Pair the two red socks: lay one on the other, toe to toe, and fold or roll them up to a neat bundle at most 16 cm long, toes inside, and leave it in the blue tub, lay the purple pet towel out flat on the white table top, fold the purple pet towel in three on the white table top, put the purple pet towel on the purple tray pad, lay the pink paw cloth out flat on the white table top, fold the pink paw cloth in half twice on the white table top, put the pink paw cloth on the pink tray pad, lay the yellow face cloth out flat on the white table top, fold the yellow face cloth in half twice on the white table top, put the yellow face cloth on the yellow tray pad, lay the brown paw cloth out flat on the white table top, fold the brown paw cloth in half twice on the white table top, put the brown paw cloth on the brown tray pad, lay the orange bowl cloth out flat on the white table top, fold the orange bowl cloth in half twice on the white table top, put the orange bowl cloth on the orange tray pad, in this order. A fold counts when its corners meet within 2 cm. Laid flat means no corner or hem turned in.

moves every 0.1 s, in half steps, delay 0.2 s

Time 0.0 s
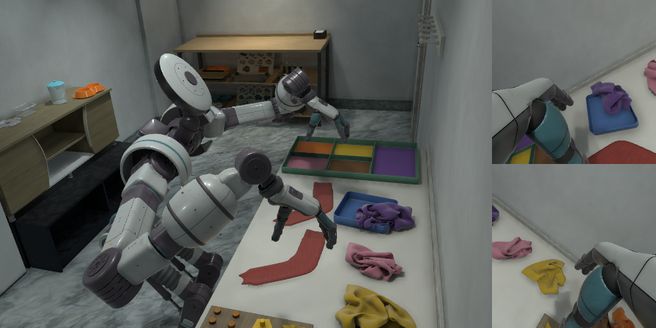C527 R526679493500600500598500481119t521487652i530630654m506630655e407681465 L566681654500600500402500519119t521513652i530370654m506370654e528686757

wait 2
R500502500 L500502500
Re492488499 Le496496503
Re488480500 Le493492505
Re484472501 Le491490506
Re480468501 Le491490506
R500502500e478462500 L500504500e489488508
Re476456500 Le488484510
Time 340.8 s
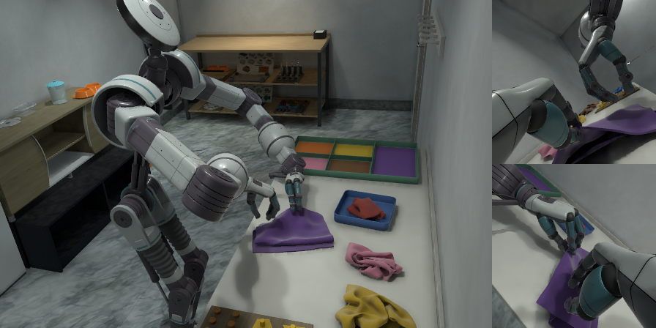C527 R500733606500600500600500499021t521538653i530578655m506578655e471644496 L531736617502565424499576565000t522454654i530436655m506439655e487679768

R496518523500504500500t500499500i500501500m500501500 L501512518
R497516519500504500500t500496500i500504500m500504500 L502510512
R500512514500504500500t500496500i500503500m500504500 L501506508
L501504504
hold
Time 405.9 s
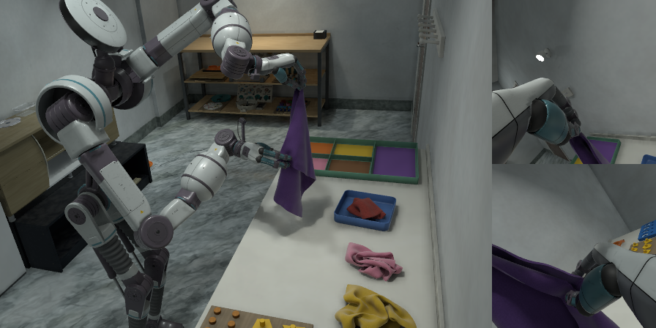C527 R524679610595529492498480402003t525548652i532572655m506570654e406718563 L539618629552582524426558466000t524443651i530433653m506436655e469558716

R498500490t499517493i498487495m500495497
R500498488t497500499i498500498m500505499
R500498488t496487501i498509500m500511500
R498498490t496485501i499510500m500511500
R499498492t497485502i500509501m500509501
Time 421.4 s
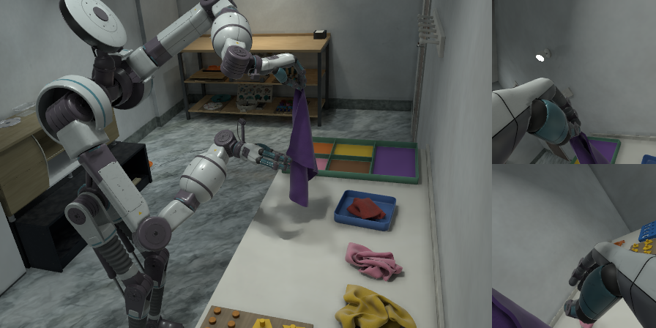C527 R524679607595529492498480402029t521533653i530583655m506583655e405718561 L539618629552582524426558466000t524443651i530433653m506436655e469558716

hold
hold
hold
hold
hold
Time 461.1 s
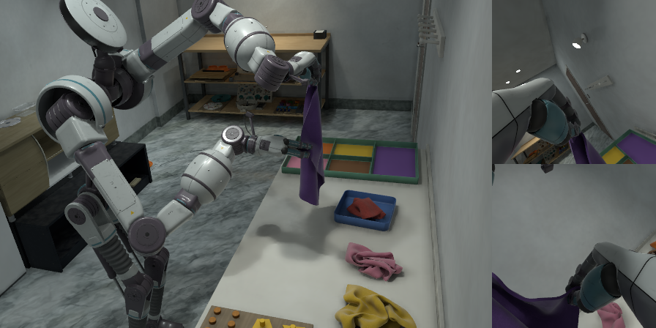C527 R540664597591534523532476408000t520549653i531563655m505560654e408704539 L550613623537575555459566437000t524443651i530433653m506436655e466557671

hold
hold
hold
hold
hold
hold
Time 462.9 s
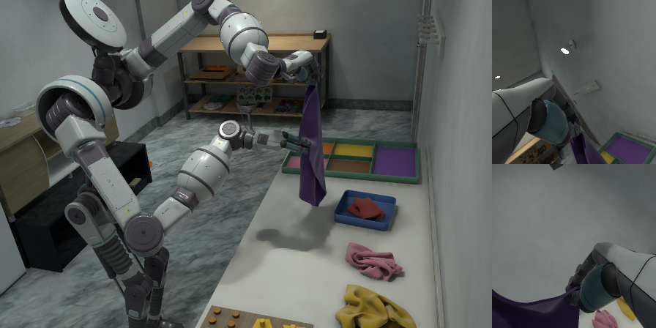C527 R538657591588543521537466414000t520549653i531563655m505560654e409696529 L550614627545577545444564448000t524443651i530433653m506436655e464551686

R489470486482494511500 L496506523497530507500e503498587
R492470489481494509500e509460470 L496506525497530505500e509512596
R493472495481494509500 L499510527497530505500
R495466497483494509500 L501504526497530505500
R492474499482494511500 L499510527499530506500
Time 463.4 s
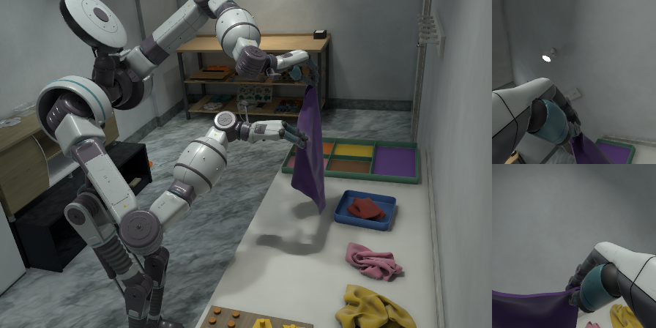C527 R535649587583553517545456422000t520549653i531564655m505560654e411686520 L550615632552580530429561464000t524443651i530433653m506437655e464549708

R492474499482492511500 L497512527499530504500
R492470499481492509500 L499510527497530505500e494524596
R494472501482494511500e515460483 L499512529497530505500e501542601
R495476505482494511500 L501516530497530507500
R494468503481494509500 L501510528497530505500
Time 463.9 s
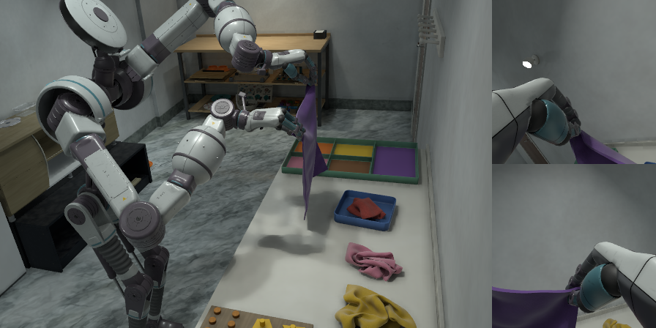C527 R533643587576564513554449433000t520549653i531564655m505560654e415678516 L549619638555582515419557485000t524443651i530433653m506437655e463555731

R490484504482494511500 L499522527497530507500
R492480501481492509500 L496520523497530505500
R492478501479492510500 L495516519497528505500
R492486503478492512500e512460488 L497522519499524504500e482524558
R495486505476492514500 L497526517498520502500
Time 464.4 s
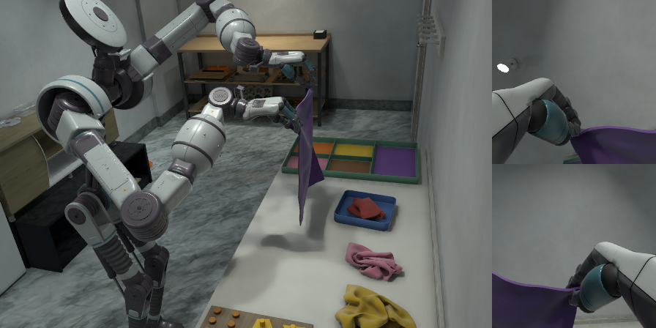C527 R531637587570571505562443447000t520549653i531564655m505560654e418668514 L548622644553585500415553506000t524442651i530433653m506438654e459562752

R495486505476492514500 L495526515498516502500
R495490507474492515500 L492530514496514503500
R495490509474492513500 L494532513498514502500e492524534
R495492509476492512500 L494534513498514502500
R493492509480492512500 L492532510498512502500
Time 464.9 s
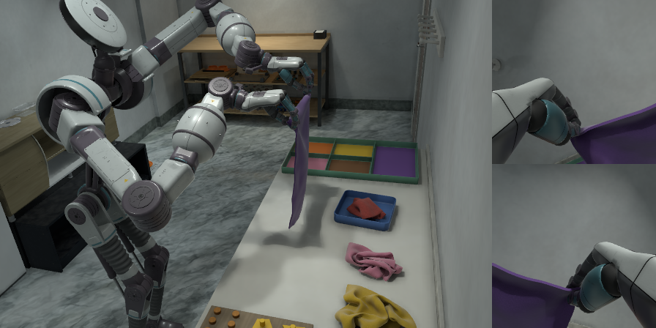C527 R529635588561579492573441465000t520549653i531564655m505560654e422658512 L546630647551586491416551518000t524442651i530433653m506438654e457569762

R493500507484492511500 L491534508498510502500
R497498507487494508500 L494520503498508502500
L498508502
hold
R500500498500500500500
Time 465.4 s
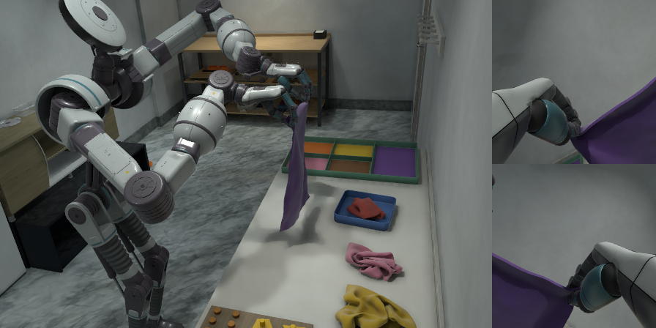C527 R528634590555582484579443477000t520549653i531564655m505561654e425653513 L545636649548586486417550524000t524442651i530433653m506439654e456573767

hold
hold
hold
hold
hold
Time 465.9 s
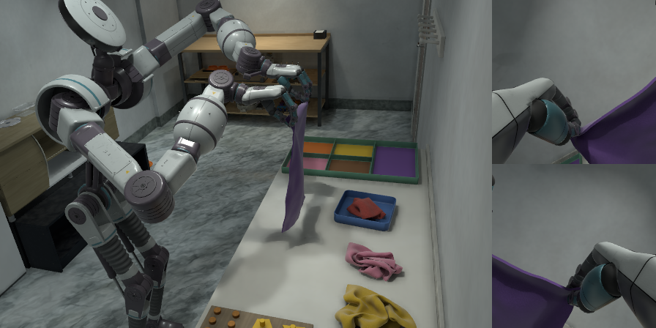C527 R528634590555582484579443477000t520549653i531564655m505561654e425653512 L545636648548587486417550524000t524442651i530433653m506439654e456573767

hold
hold
hold
hold
hold
hold
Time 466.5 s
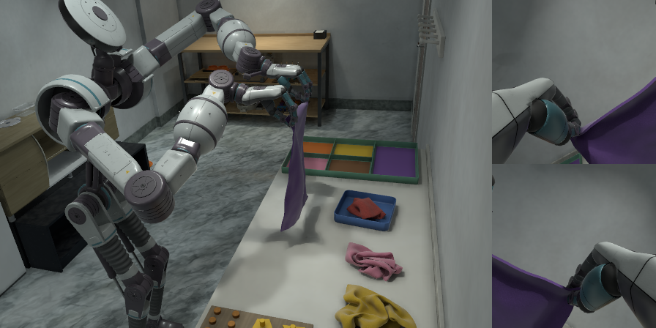C527 R528634590555582484579443477000t520549653i531564655m505561654e425653512 L545636648548587486417550524000t524442651i530433653m506439654e456573767

hold
hold
hold
hold
hold
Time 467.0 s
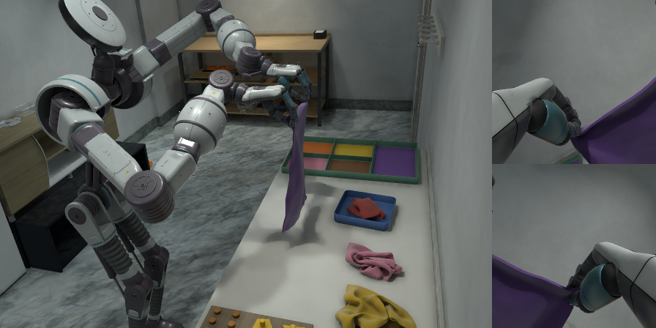C527 R528634590555582484579443477000t520549653i531564655m505561654e425653512 L545636648548587486417550524000t524442651i530433653m506439654e456573767

hold
hold
hold
hold
R500502500 L500502500
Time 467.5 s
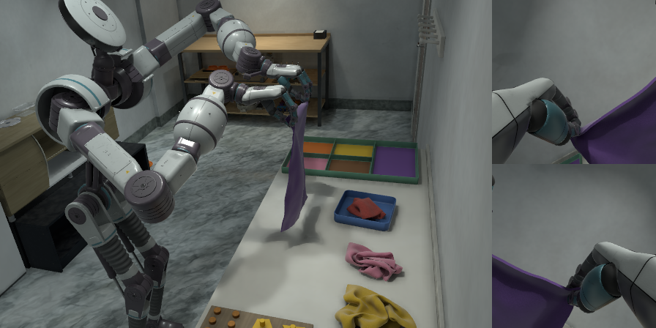C527 R528634590555582484579443477000t520549653i531564655m505561654e425653512 L545636648548587486417550524000t524442651i530433653m506439654e456573767

R500506500
R500512500 L502504500e501496496
R500514500e499502494 L502506500
R500518500 L500508498
R500516500 L500506500
R500516500 L500506500
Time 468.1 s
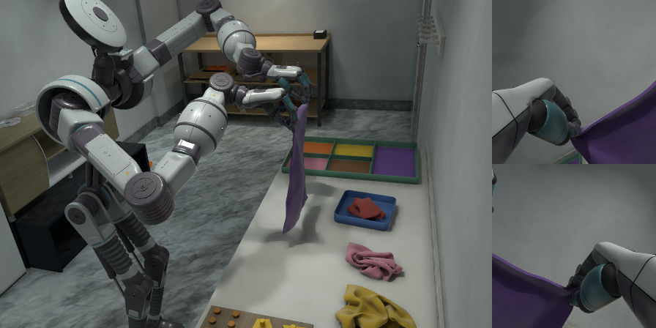C527 R528637590555582484579443477000t520549653i531564655m505561654e424654512 L545638648548587486417550524000t524442651i530433653m506439654e456574767

R500518500 L500508500
R500518500 L500508500
R500516500 L502508500
R500512500 L502508500
R502508500
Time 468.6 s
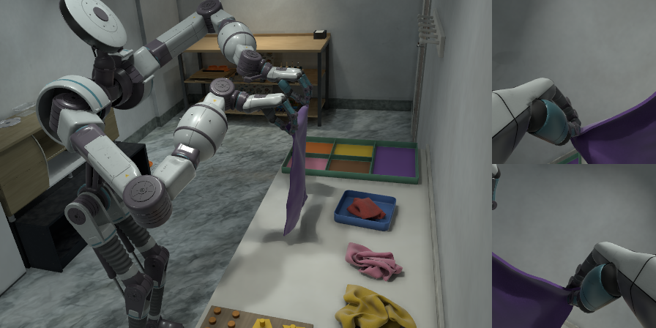C527 R528641590555582484579443477000t520549653i531564655m505561654e423657512 L545640648548587486417550524000t524442651i530433653m506439654e457575767

R500504500
R500502500 L498500500
hold
hold
hold
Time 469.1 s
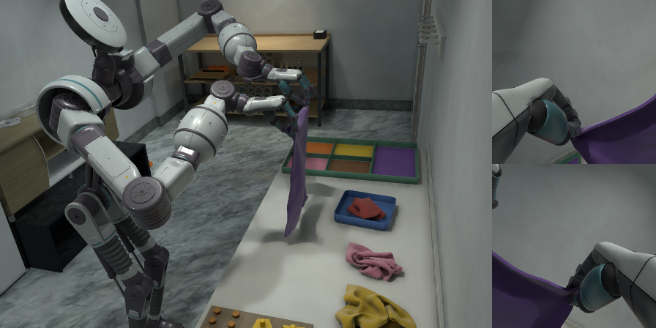C527 R528643590555582484579443477000t520549653i531564655m505561654e423657512 L545640648548587486417550524000t524442651i530433653m506439654e457575767

hold
hold
hold
hold
R498502500
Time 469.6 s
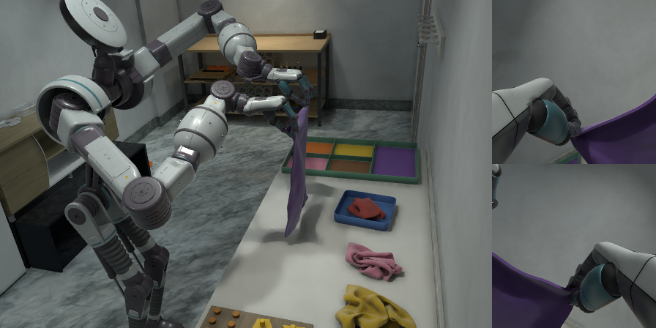C527 R528643590555582484579443477000t520549653i531564655m505561654e423657512 L545640648548587486417550524000t524442651i530433653m506439654e457575767

R494508501 L494506503
R486514502501500504500 L487512504502500502500e500514510
R478522504501500506500 L479518508503500504500e499528520
R471524507501500506500e491504493 L473520511501500504500
R465530508501500508500 L466526514501500506500
R461524509501500508500 L462522513501500506500
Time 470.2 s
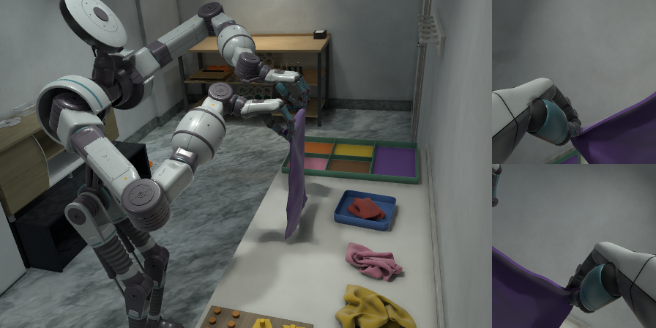C527 R524648591552584485580445477000t520549653i531564655m505561654e421659511 L541644650546588487416548525000t524442651i530433653m506439654e457580770

R457528509502500510500 L457528511503500506500
R458528513504500510500 L455528512503500506500
R458524513504500510500 L457526511501500508500e490502512
R456526514502500510500 L457526511501500508500
R458526513502500510500 L458526513503500508500
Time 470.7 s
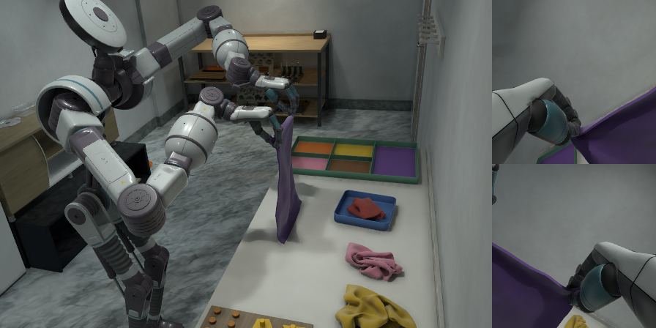C527 R513654594546588487584452476000t520549653i531564655m505561654e418662510 L530651653542590488414544525000t524442651i530433653m506439654e454582774

R458528513502502510500e496508501 L458528513504500510500
R460526513502500510500 L460526513502500510500
R459526511502500512500 L460524513502500510500
R460528513502500512500 L458528513504500511500
R460524513502500510500 L457528511504500510500
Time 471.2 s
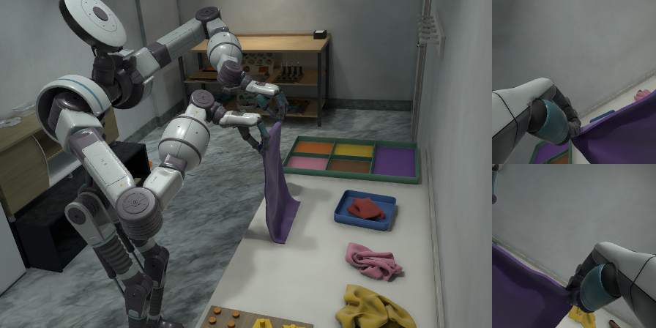C527 R501662597539591489588460475000t520549653i531564655m505561654e416665510 L519658657535593490411537526000t524442651i530433653m506439654e452584778

R459526511504500510500 L459528511504500510500e496526515
R457528511504500511500e496510501 L460530513504500510500
R460528513502500512500 L460528513504500510500
R462520513502500510500 L461520511502500510500
R459528511502500512500 L461526511502500510500
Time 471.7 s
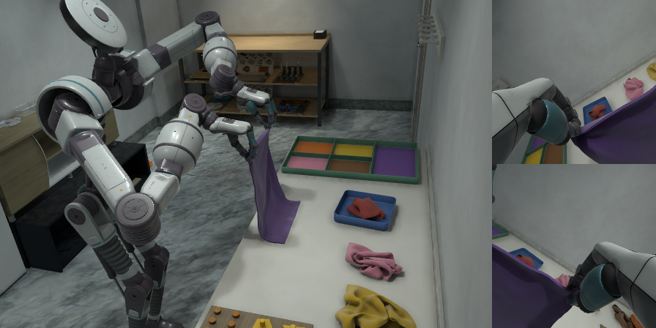C527 R490668600531595492591468474000t520549653i531564655m505561654e414668510 L507665660528596493408529527000t524442651i530433653m506439654e450589782

R463524510502500510500 L463524510503500508500
R473518509501500508500 L471518507503500508500
R481514505501500506500 L481514505
R490508502 L490508502501500504500
hold
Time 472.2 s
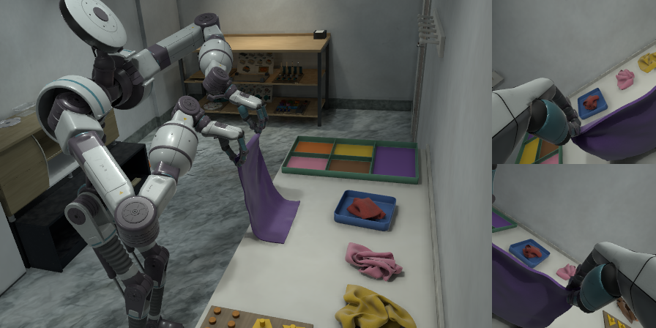C527 R482674603524597493593475473000t520549653i531564655m505561654e413672511 L499671662521598494406522527000t524442651i530433653m506439654e449591784

hold
hold
hold
hold
hold
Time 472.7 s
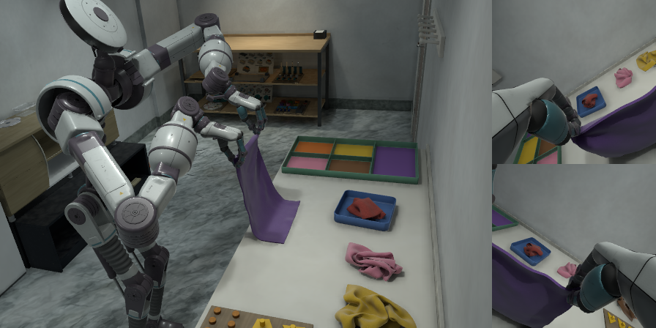C527 R481675603524597493593475473000t520549653i531564655m505561654e413672511 L498671662520598495406521527000t524442651i530433653m506439654e449591784

hold
hold
hold
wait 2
R502502500 L502502500501500504500
R504502499 L506502499504500510500
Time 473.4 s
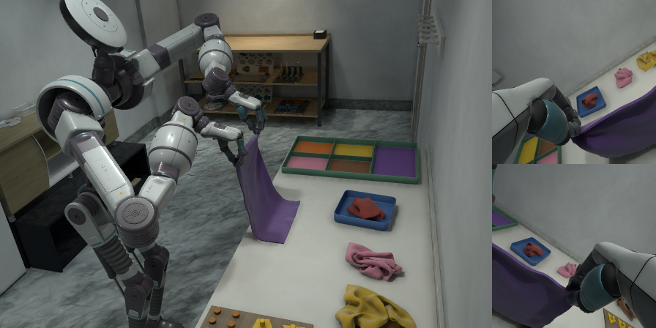C527 R481675603524597493593475473000t520549653i531564655m505561654e413672511 L498671662520598495406521527000t524442651i530433653m506439654e449591784

R508504499500500502500 L512504498505500517500e507474483
R511506496e500494498 L515504495506500523500
R513506496503500504500 L519506495508500525500
R515506493 L519506495509500527500
R515506495500500502500 L517506495509500527500
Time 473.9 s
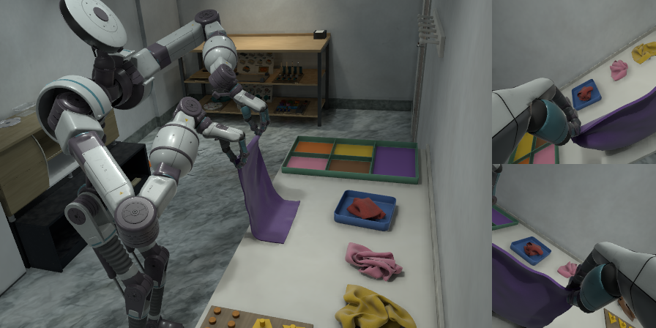C527 R483676602522597494594477473000t520549653i531564655m505561654e412672511 L501672662505600499404505528000t524442651i530433653m506439654e451585779

R511506496500500502500 L515504495506500525500
R510504498 L513502496505500519500
R506504497 L510502498504500513500
R504500497500500500500 L506500499
L502500500500500502500
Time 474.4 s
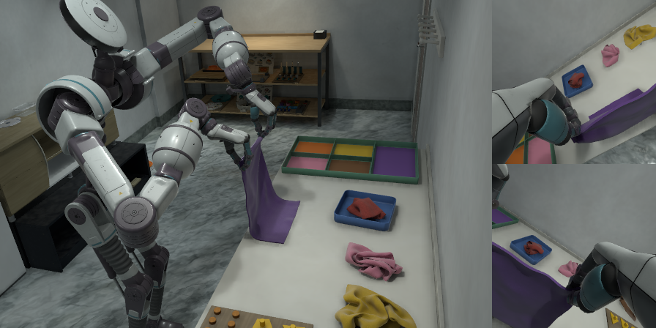C527 R486677601521598494594479473000t520549653i531564655m505561654e412672511 L504674661485599505405484528000t524442651i530433653m506439654e456582773

hold
R498500502
hold
hold
hold
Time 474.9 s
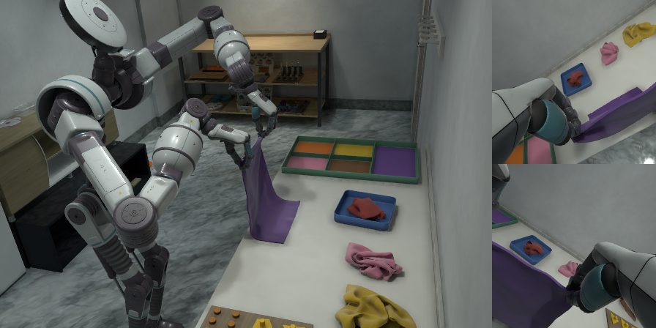C527 R486677601521598494594479473000t520549653i531564655m505561654e412672511 L504674661484599505405483528000t524442651i530433653m506439654e456582772

hold
hold
hold
hold
hold
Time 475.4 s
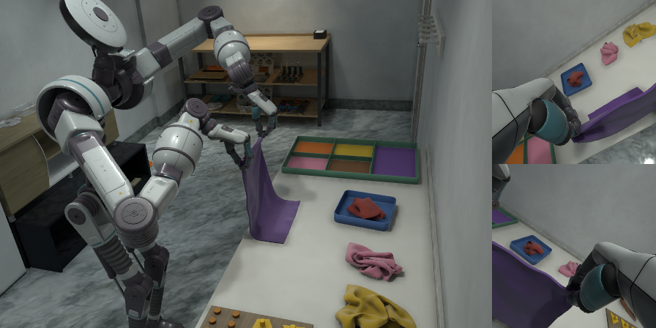C527 R486677601521598494594479473000t520549653i531564655m505561654e412672511 L504674661484599505405483528000t524442651i530433653m506439654e456582772

R504504497 L504504497
R507506495 L509508494500500502500
R513512494 L515516493501500504500
R517514493 L521518492e513500481
R519518493 L523522490501500504500
R519518491 L523520490501500504500
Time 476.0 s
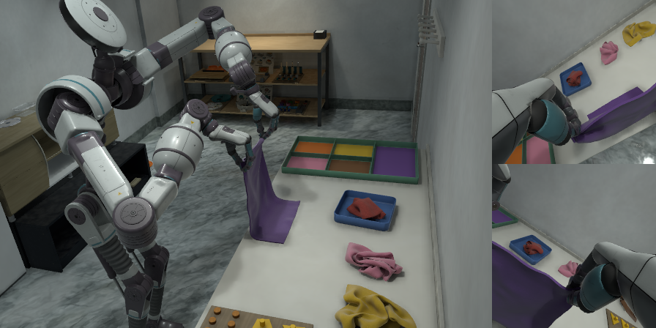C527 R488679601520598494594479473000t520549653i531564655m505561654e411673511 L506676660482598506406481527000t524442651i530433653m506439654e458583770

R517524491 L521528492501500504500
R521522490 L525524492500500502500
R521522492 L525524492501500504500
R521524492 L523526492
R519524493 L523524492503500504500
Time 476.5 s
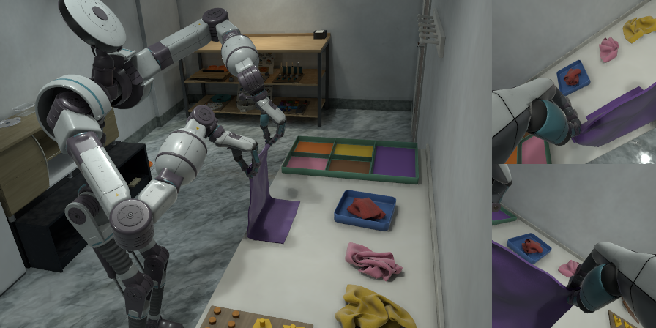C527 R493684598520598494594479473000t520549653i531564655m505561654e409673510 L511681658479598506406478527000t524442651i530433653m506439654e462585766

R517522493e497502494 L519522493e516504477
R513518494 L517516493500500502500
R511512494 L511512496
R506506499
hold
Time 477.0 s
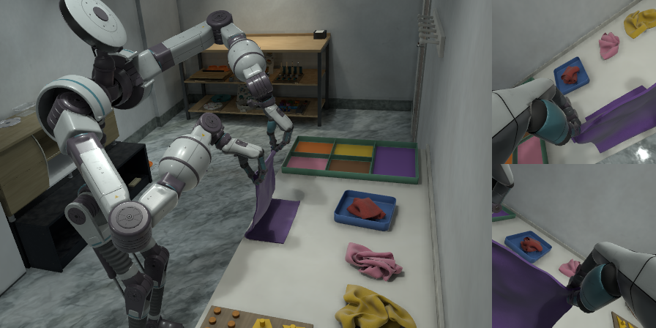C527 R498690596520598494594479473000t520549653i531564655m505561654e408675509 L517688655476597508407474527000t524442651i530433653m506439654e466587760

L498502500
hold
hold
hold
hold
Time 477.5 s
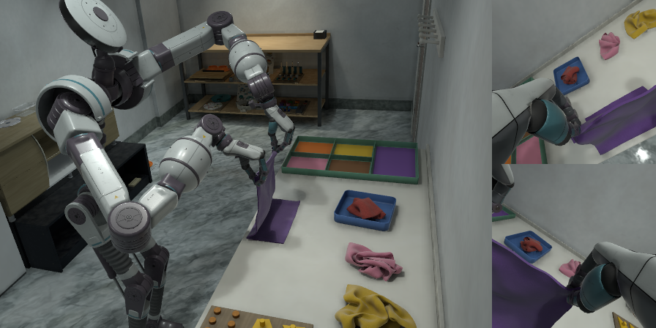C527 R498691597521598494594479473000t520549653i531564655m505561654e407675509 L517688655476597507407475527000t524442651i530433653m506439654e466587760

hold
hold
hold
hold
hold
